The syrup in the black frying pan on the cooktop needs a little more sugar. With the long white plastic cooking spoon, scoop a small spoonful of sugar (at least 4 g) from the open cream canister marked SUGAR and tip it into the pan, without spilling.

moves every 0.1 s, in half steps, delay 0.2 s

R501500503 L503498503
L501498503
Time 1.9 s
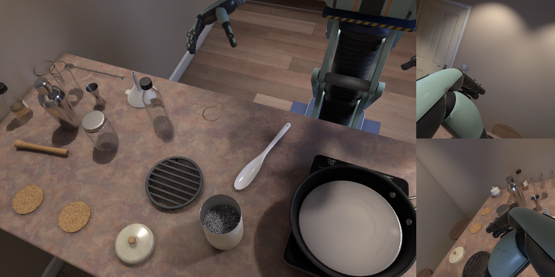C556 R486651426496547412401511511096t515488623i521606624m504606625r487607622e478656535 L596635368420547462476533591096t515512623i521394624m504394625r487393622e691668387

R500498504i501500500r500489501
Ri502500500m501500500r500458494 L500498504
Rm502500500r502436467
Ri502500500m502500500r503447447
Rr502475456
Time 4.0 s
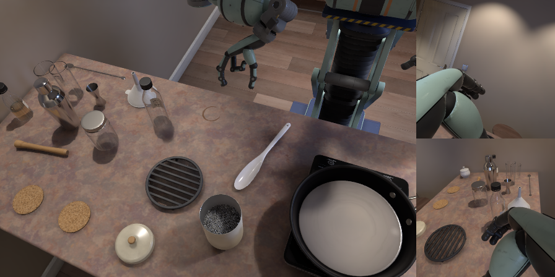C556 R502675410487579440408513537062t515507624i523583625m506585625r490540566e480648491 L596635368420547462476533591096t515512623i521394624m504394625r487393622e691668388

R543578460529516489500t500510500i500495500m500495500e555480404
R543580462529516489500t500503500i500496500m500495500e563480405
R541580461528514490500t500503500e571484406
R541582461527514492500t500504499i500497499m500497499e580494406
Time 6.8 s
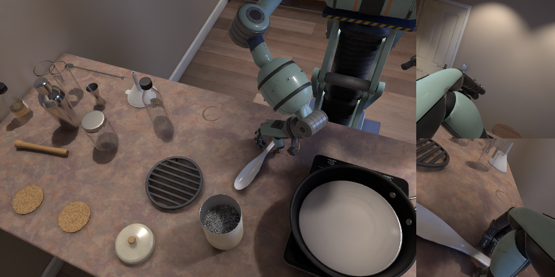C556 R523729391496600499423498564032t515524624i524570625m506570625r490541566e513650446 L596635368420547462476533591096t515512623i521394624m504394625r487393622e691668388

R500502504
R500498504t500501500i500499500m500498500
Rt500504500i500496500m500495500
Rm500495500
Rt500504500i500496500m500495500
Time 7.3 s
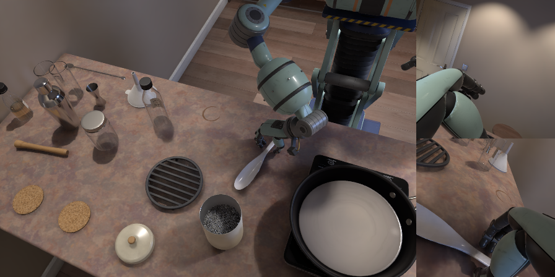C556 R523729391496600499423498564031t515524624i524570625m506570625r490541566e513650446 L596635368420547462476533591096t515512623i521394624m504394625r487393622e691668388

Rt500504500i500496500m500495500
Ri500496500m500495500
Rt500503500i500496500m500495500
Rt500503500i500495500m500495500
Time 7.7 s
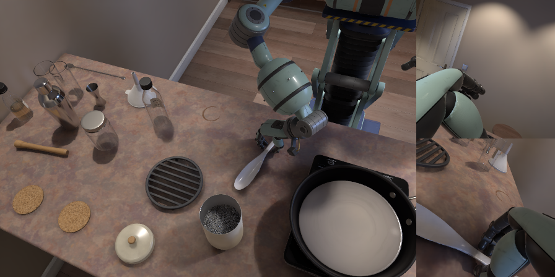C556 R523729391496600499423497564021t515528624i524565625m506564625r490541566e513650446 L596635368420547462476533591096t515512623i521394624m504394625r487393622e691668388

Rt500504500m500495500
Rt500504500i500495500m500494500
Rt500499500i500495500m500499499
Ri500495500m500500499
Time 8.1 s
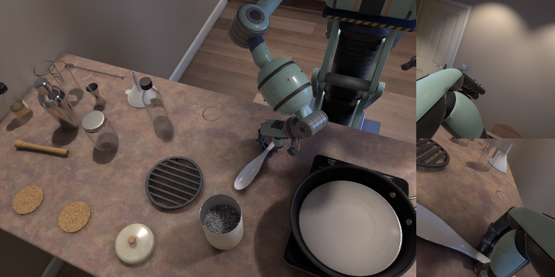C556 R523729391496600499423497564013t515531624i524560625m506558626r490541566e513650446 L596635368420547462476533591096t515512623i521394624m504394625r487393622e691668388

Rt500505498i499499499m500496498
Rt501515496i499496498m499492497r500500498
Rt502523493i498493497m499489496r500500497
Rt503524492i498491496m499488495
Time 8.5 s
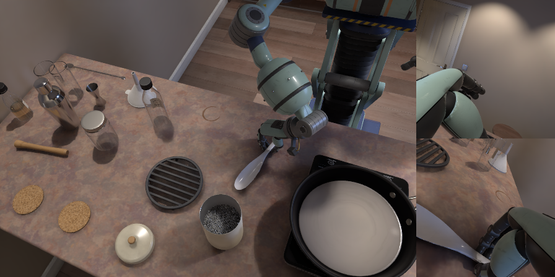C556 R523728391496600499423497564012t515530624i524556626m507557625r490541566e513650446 L596635368420547462476533591096t515512623i521394624m504394625r487393622e691668388

Rt502523492i498490496r500500497
Rm499488494r500500497
Rt502522492
Rr500501497
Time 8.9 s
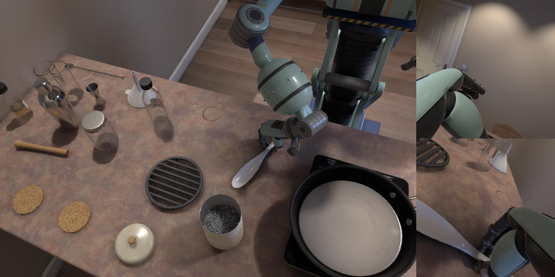C556 R523729391496600499423497564008t515533624i523557625m507555626r490541563e513650446 L596635368420547462476533591096t515512623i521394624m504394625r487393622e691668388

hold
hold
R500494504r500501497
R502488505
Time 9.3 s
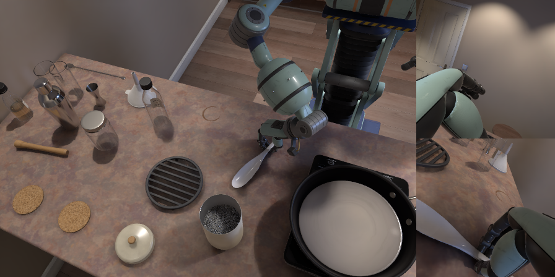C556 R523729391496600499423497564008t515533624i524557625m506555625r490542559e513650446 L596635368420547462476533591096t515512623i521394624m504394625r487393622e691668388

R503478503
R501466503
R499450502e517472492
R497442501e519464491
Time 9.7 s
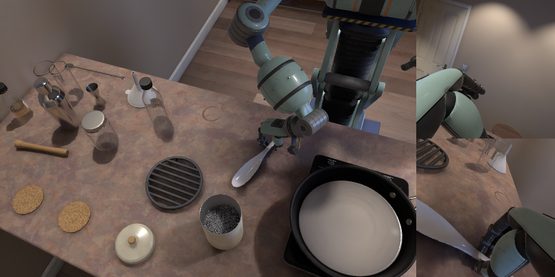C556 R523726391496600499423497564008t515533624i524557625m506555625r490543556e513649446 L596635368420547462476533591096t515512623i521394624m504394625r487393622e691668388

R498444499e519472491
R496454500
R497472501t501522492r500501500
hold
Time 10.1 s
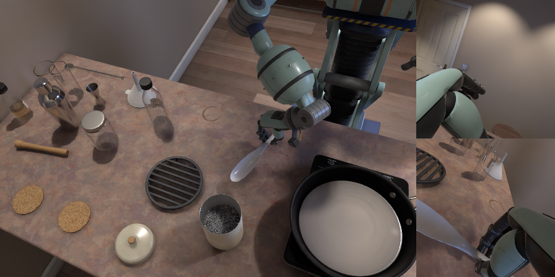C556 R522716390496600499423497564008t515533624i524557625m506555625r490543556e513640447 L596635368420547462476533591096t515512623i521394624m504394625r487393622e691668388

R501498503
hold
R501492503
R496468500503496499500e523486488
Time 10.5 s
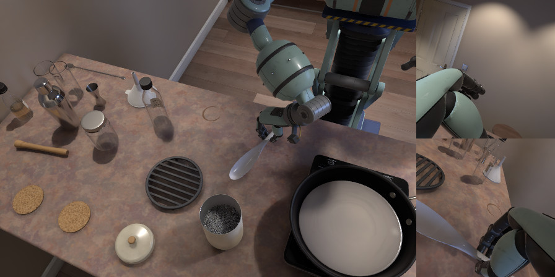C556 R521712390496600499423497564008t515533624i524557625m506555625r490543556e513638447 L596635368420547462476533591096t515512623i521394624m504394625r487393622e691668388

R490438493505492498500e528466490
R480412485510484498500
R475402478515476496500
R468406473519470495500
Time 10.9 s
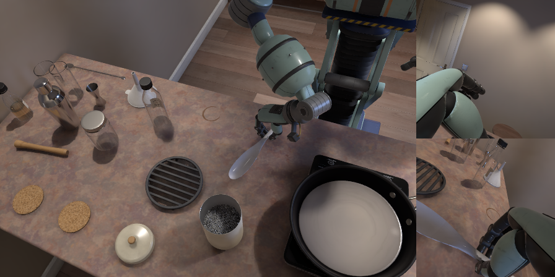C556 R520706389497600501421497561008t515533624i524557625m506555625r490543556e515633448 L596635368420547463476533591096t515512623i521394624m504394625r487393622e691668388

R464416472521468496500
R464432473521468496500
R467446475520468498500
R467458475520468500500
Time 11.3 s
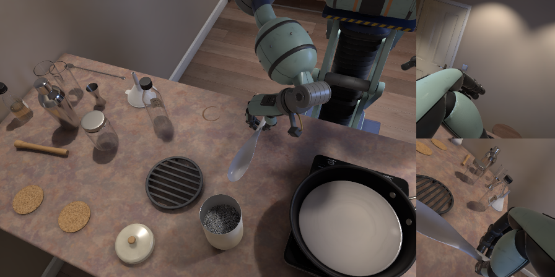C556 R513686383498599514410492543008t515533624i524557625m506555625r490543556e519626448 L596635368420547462476533591096t515512623i521394624m504394625r487393622e691668388

R467466475519468502500
R469472476519466502500
R470476478519466502500t500521492m499488493
R469476482520468504500
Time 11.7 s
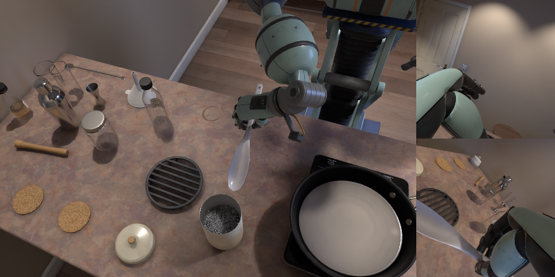C556 R506677377494596528403488520008t515533624i524557625m506555625r490543556e526625444 L596635368420547462476533591096t515512623i521394624m504394625r487393622e691668388

R470476485519468506500e551558463
R473478491519466506500e534556471
R474482500517466505500e518544479
R473482502517468507500e513538484
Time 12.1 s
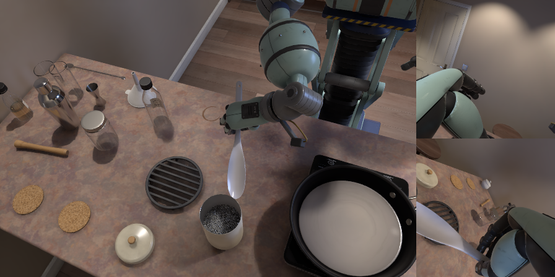C556 R498671370484590540401485494008t514533624i524556625m505555625r490543556e533629440 L596635368420547462476533591096t515512623i521394624m504394625r487393622e691668388

R473478497517466507500e519536482
R474478495518466510500e519530480
R475480493516466509500e519528482
R476478490516466509500
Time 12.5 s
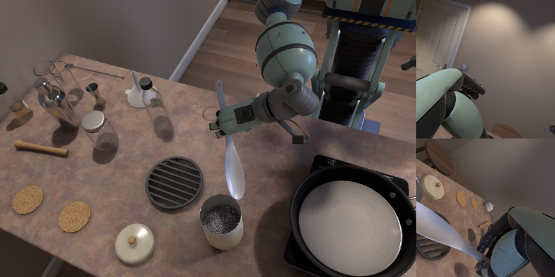C556 R491666367469583546407483468008t514533624i524556625m505555625r490543556e531631440 L595635368420547462476533591096t515512623i521394624m504394625r487393622e691668388

R472478488515468511500
R474478484512466512500
R474478484512466512500
R474480484512466512500
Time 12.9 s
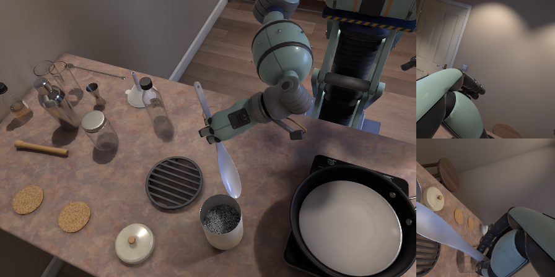C556 R484661362452575546419482444008t514533624i524556625m505555625r490543556e530631440 L596635368420547462476533591096t515512623i521394624m504394625r487393622e691668388

R472480484512466514500
R471480481512466514500
R472482479512466514500
R472484479512466514500
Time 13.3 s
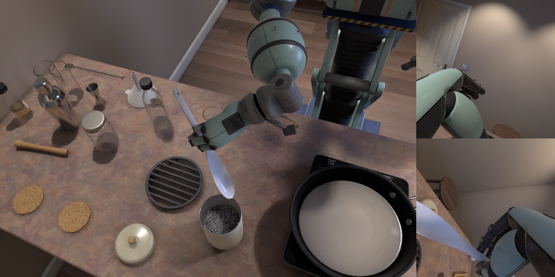C556 R477656355435565539437482424008t514533624i524556625m505555625r490543556e527630442 L596635368420547462476533591096t515512623i521394624m504394625r487393622e691668388

R471484481509466515500
R471488481509466515500
R473496482507466514500
R487518490506476511500
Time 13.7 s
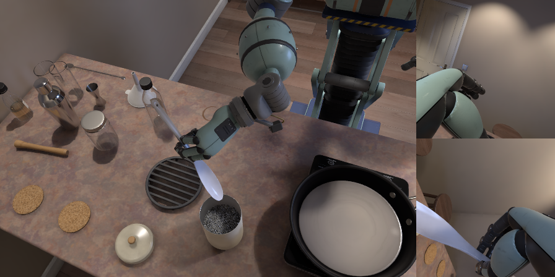C556 R469652347420554526460484410008t514533624i524556625m505555625r490543556e525630443 L596635368420547462476533591096t515512623i521394624m504394625r487393622e691668388

R499534497503486508500
R508528501
R507510509499498502500
hold
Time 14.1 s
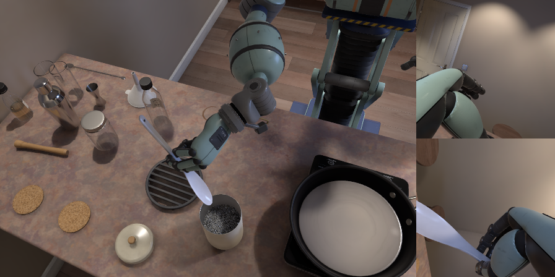C556 R465654342412546513478486404008t514533624i524556625m505555625r490543556e521632444 L596635368420547462476533591096t515512623i521394624m504394625r487393622e691668388

hold
hold
hold
R517520505501500503500
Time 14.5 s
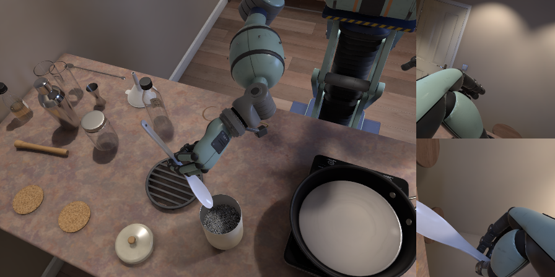C556 R465656341412546513479486403008t514533624i524556625m505555625r490543556e521633444 L596635368420547462476533591096t515512623i521394624m504394625r487393622e691668388

R529542499504498506500
R532558496504498506500
R524560500502498505500
R518560503
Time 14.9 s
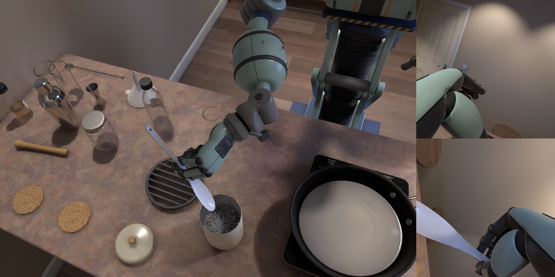C556 R467660340411544513479487403008t514533624i524556625m505555625r490543556e522635443 L596635368420547462476533591096t515512623i521394624m504394625r487393622e691668388

R515556506
R513548510497498497500
R512542512495500496500
R508536512494500493500
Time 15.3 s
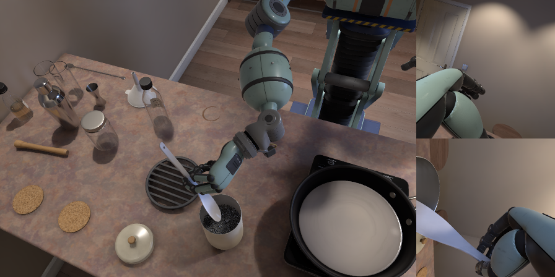C556 R471673337410542513480487403008t514533624i524556625m505555625r490543556e525642440 L596635368420547462476533591096t515512623i521394624m504394625r487393622e691668388

R508532512494500489500
R505528513492502488500
R506528511490502487500
R508524512490500487500
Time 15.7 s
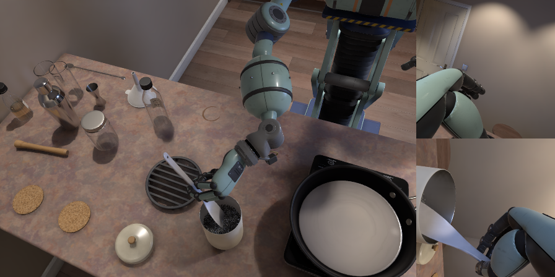C556 R472682336412547511480484403008t514533624i523556625m505555625r490543556e525646439 L596635368420547462476533591096t515512623i521394624m504394625r487393622e691668388

R507516514492500488500
R504508517492502488500
R501500518491504485500
R494488524492506479500
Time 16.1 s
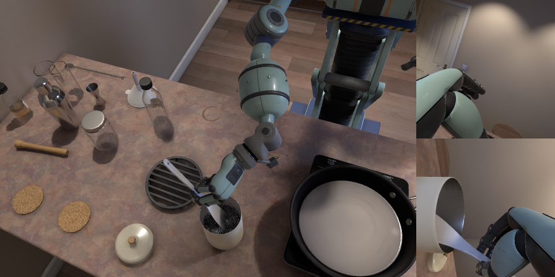C556 R472687336417556508477480405008t514533624i523556625m505555625r490543556e524648440 L596635368420547462476533591096t515512623i521394624m504394625r487393622e691668388

R485480529491510475500
R477476534490510472500
R476480535489510469500t503513495m501495498
R475486537487508468500
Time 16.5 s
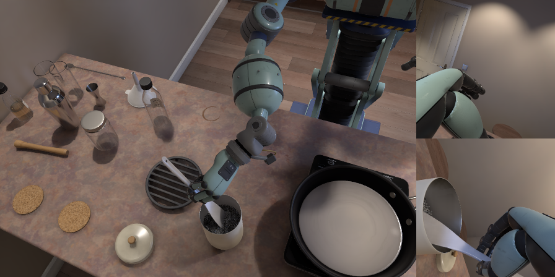C556 R470687337427567509469478407000t514541621i523552623m505549622r490543556e521646441 L596635368420547463476533591096t515512623i521394624m504394625r487393622e691668388

R478492536487506468500
R478496536486506468500t502512495i499495498m499494497
R481502533486506468500t500495503i501503502m500501502r500497510
R482508531486504468500t500497503i501501502
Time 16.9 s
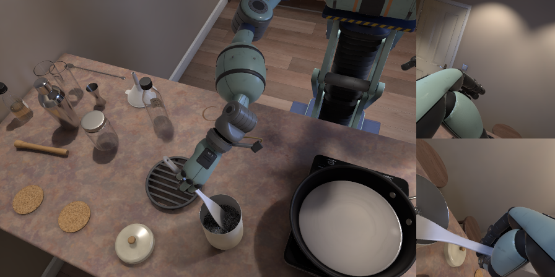C556 R464685342445583506459479411000t515543621i523551623m507550623r490543556e514643446 L596635368420547463476533591096t515512623i521394624m504394625r487393622e691668388

R485514529487504468500i501500502m500501502
R488518528486504468500t499502501i500497500m500500501
R497516523487502475500t500502500i499499500m500499500
R503510519t501510496i498496498m500496498r500500499
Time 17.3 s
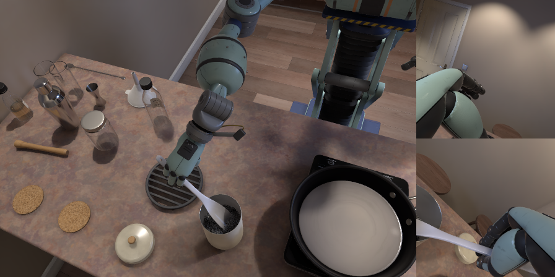C556 R460687345466594499451481415000t516540624i524553625m506551625r490540565e508644451 L596635368420547462476533591096t515512623i521394624m504394625r487393622e691668388

R510504513t502518492i498493496m499492495r500500497
Rt503520491i498491496m499491495
Rt502519492r500500497
Rr500500497
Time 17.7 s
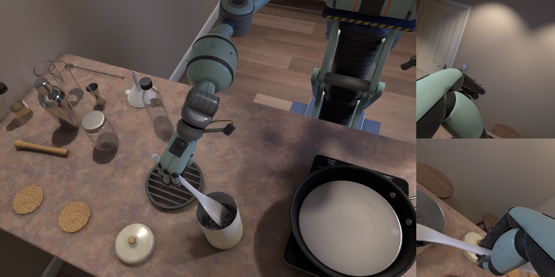C556 R459689346477597494448482416000t515542623i523551625m506550624r490541564e505646453 L596635368420547462476533591096t515512623i521394624m504394625r487393622e691668388

Rt502517493
R507498514r500501497 L501500503
Ri498491496 L501500503
Rr500501497
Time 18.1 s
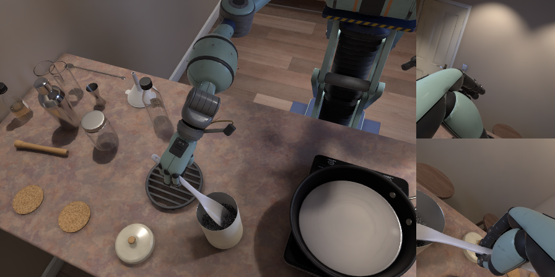C556 R459689346477597494448482416000t516544623i523551625m507549624r490541560e505646453 L596635368420547462476533591096t515512623i521394624m504394625r487393622e691668388

hold
Rr500501498
Rt501517493
Rt500511496i499494498m499495498
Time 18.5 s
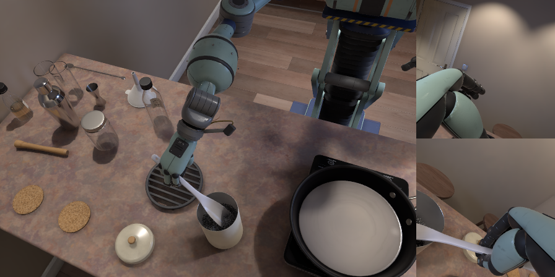C556 R459689346477597494448482416000t516544623i523551625m507549624r490542557e505646453 L596635368420547462476533591096t515512623i521394624m504394625r487393622e691668388

hold
Rt500512495
Rt500514494i498492497m499493496
Rt501516493i497491496
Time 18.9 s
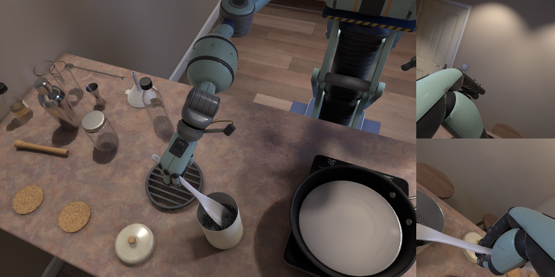C556 R459689346477597494448482416000t516543623i524552625m506549624r490543556e505646453 L596635368420547462476533591096t515512623i521394624m504394625r487393622e691668388

Rt501517492m499492495
Rt500511495i498493497m500495497
Rt500510496i499494498
hold
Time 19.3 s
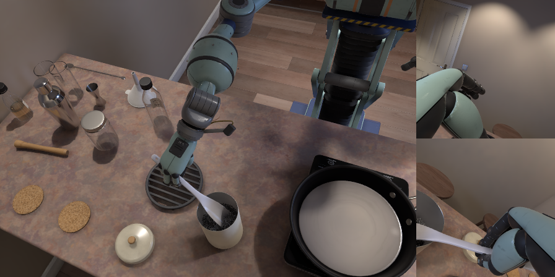C556 R459689346477597494448482416000t516544623i523551625m506548624r490543556e505646453 L596635368420547462476533591096t515512623i521394624m504394625r487393622e691668388

hold
Rt500513495i498493497m499494497
Rt500515494i497492497m499493497
Rt500517493i497491496m499492496
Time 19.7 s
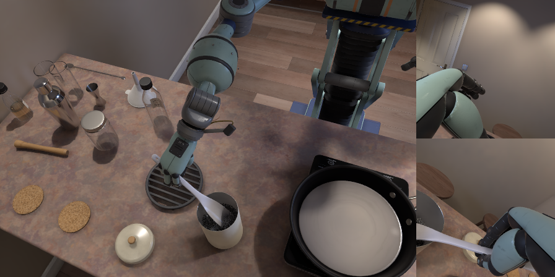C556 R459689346476597494448482416000t516543623i524552625m507549624r490543556e505646453 L596635368420547462476533591096t515512623i521394624m504394625r487393622e691668388

hold
Ri498490496
Rt500517493
hold
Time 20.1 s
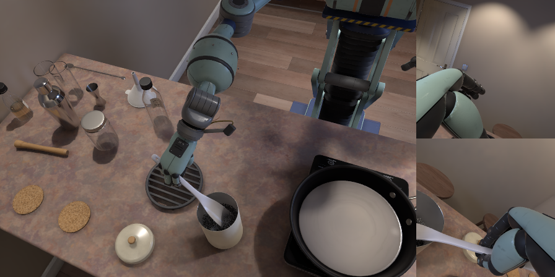C556 R459689346477597494448482416000t516543623i523551625m507548624r490543556e505646453 L596635368420547462476533591096t515512623i521394624m504394625r487393622e691668388

hold
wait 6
Rt499518493
hold
hold
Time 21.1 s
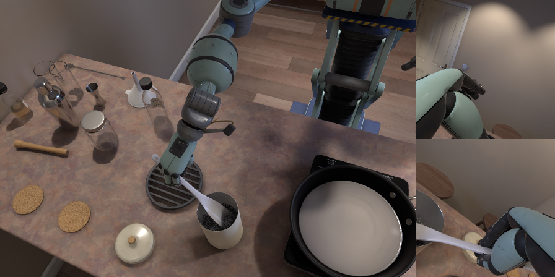C556 R459689346476597494448482416000t516544623i524551625m508548624r490543556e505646453 L596635368420547462476533591096t515512623i521394624m504394625r487393622e691668388

Rt499518492m497492496
hold
hold
Ri496489496m501493496
